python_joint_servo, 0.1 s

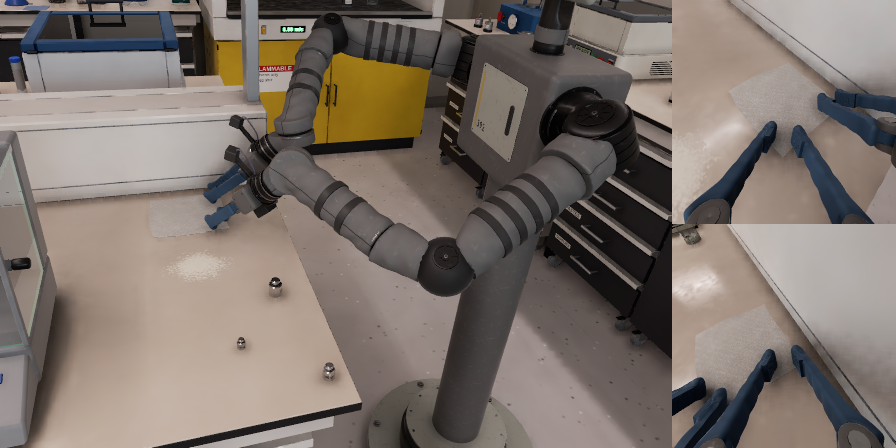R joints 98 26 -118 97 -161 83 83, 698 -159 21, 71 -21 -67, -28 -96 0, 24. L joints 58 19 -59 86 -151 67 -5, 696 -42 21, 54 -51 -67, -68 -73 0, 24. Camera 738 995 649, -24 -81 -53, -97 25 6
right.servo_j([1.707, 0.451, -2.063, 1.694, -2.817, 1.442, 1.441])
right.gripper.move(0.024)
left.servo_j([1.011, 0.330, -1.034, 1.502, -2.640, 1.176, -0.092])
left.gripper.move(0.024)

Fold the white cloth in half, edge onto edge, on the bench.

right.servo_j([1.704, 0.453, -2.063, 1.696, -2.820, 1.441, 1.444])
left.servo_j([1.010, 0.330, -1.035, 1.501, -2.639, 1.175, -0.092])
